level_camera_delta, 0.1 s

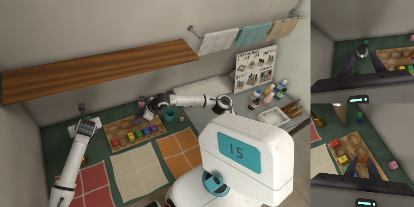R -5 932 605, -49 87 11, 22 -1 98, 37. L -252 839 483, -27 82 51, 88 0 47, 61. Base. Camera 1792, 9 79 61, 99 -12 0

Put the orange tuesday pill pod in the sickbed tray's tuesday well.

R485501479499484501494 L500500500
